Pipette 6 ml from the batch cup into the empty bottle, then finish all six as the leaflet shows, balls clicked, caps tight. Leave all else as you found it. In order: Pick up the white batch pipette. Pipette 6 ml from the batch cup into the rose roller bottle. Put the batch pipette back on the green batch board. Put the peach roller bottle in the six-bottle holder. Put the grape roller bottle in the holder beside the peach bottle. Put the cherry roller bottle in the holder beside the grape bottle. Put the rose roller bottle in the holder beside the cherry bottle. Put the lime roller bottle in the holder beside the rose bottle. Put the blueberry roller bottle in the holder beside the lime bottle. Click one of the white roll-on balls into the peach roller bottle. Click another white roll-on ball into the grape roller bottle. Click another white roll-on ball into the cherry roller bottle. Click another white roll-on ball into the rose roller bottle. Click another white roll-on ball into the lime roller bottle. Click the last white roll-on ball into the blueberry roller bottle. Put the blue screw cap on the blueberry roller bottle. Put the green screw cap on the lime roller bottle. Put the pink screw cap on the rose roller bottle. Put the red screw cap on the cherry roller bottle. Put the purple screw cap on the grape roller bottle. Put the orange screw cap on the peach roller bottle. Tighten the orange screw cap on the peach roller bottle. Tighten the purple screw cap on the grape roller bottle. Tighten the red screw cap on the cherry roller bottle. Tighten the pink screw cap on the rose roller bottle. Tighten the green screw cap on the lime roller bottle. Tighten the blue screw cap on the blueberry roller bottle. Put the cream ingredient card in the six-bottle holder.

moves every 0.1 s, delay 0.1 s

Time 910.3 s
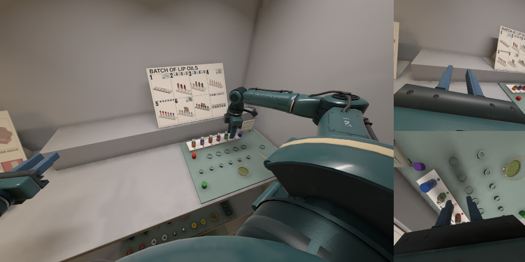C538 R545608378501600502513502401033e596542324 L397571313488514598599500513032e381516205 E463538

R473507455500459500500
R473507454500458500500
R472508454499459500500
R472509455499458500500
R473509456499458500500e490501509
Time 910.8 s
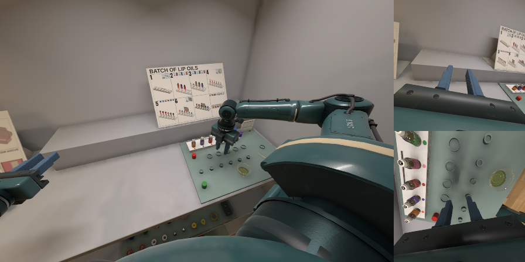C538 R531612354500600503578501437033e597542323 L397571313488514598599500513032e381516205 E463538

R472508456499458500500e485501513
R471507456500459500500
R472507457500459500500
R476508461499460500500
R483510471499465500500
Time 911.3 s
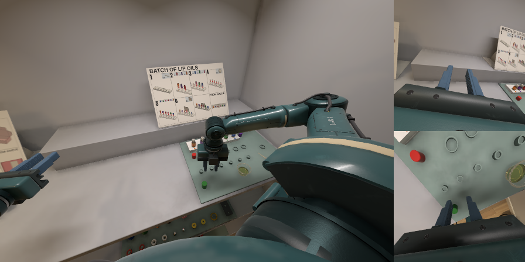C538 R516616331499600502600501509033e589544329 L397571313488514598599500513032e381516205 E463538

R489511482500472500500
R494509491500484501500
R497506497
hold
hold
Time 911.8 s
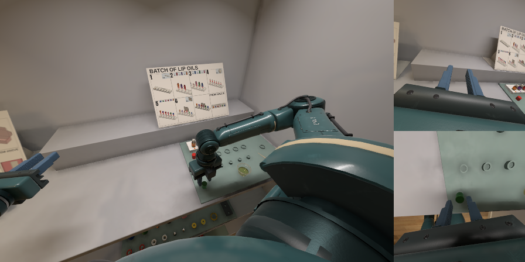C538 R511621322498600501588501548033e583547333 L397571313488514598599500513032e381516205 E463538

hold
hold
hold
R501506501
R502512501
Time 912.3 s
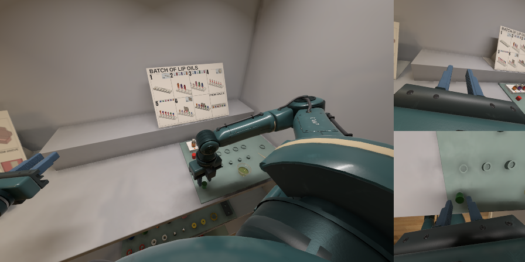C538 R511621323498600501588501548033e583547333 L397571313488514598599500513032e381516205 E463538

R502515501e498501501
R501513500500500500479
R500507500
hold
R500500500
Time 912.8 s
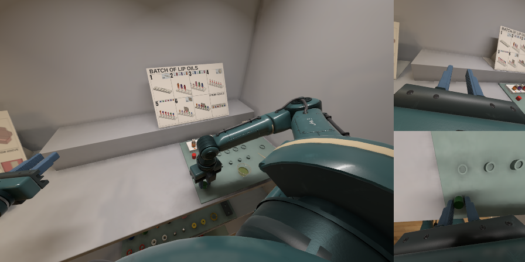C538 R511627323498600501588501548022e582548333 L397571313487514598599500513032e381516205 E463538

R500498501500498500500
R502490504500488500500
R504481510500475500500
R511481523500463499500
R517486535500456499500
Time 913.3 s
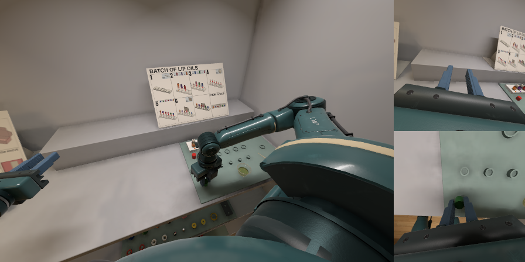C538 R512623325498600501578501562021e584547333 L397571313488514598599500513032e381516205 E463538

R521491542500453500500
R522491544500453500500
R521490546500453500500
R520489548501452500500
R521488548501450500500
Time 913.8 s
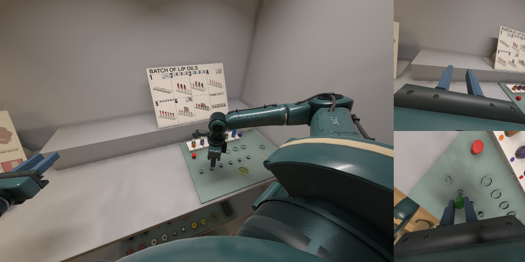C538 R522617346498600498508502600021e592543327 L397571313488514598599500512032e381516205 E463538

R522489547501450500500
R523489548501450500500
R524489550501450500500e496496505
R524489549501451499500e492495507
R524489547501451499500e490496508
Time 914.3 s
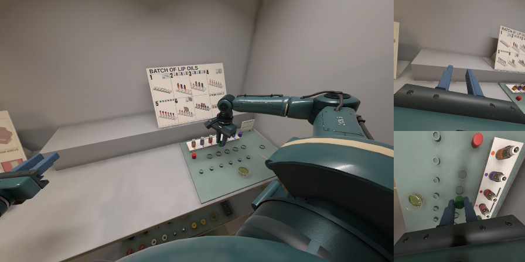C538 R533611371499600498427501568021e593541327 L397571313488514598599500513032e381516205 E463538

R523490545500450500500
R519491542500451500500
R514497531501458500500
R508502519501466500500
R504504508501479500500
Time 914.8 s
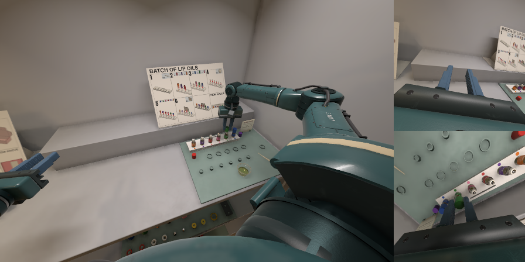C538 R544606392501600498400501491021e586540331 L397571313487514598599500513032e381516205 E463538

R501504502
hold
hold
R500501500
hold
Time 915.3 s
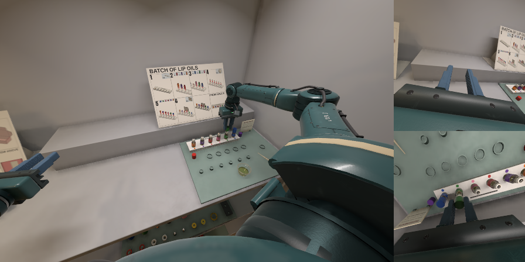C538 R545608394501600499404501473021e585541332 L397571313488514598599500513032e381516205 E463538

hold
hold
R501503499
R502506498
R502509498
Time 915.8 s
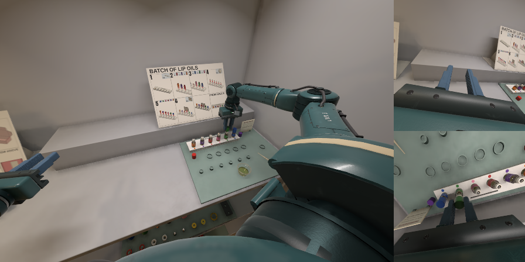C538 R545608394501600499404501473021e585541332 L397571313488514598599500513032e381516205 E463538

R501511499
R500512499
R500511499500503500500
R499507500500523500500
R499506499500546500500e499500501
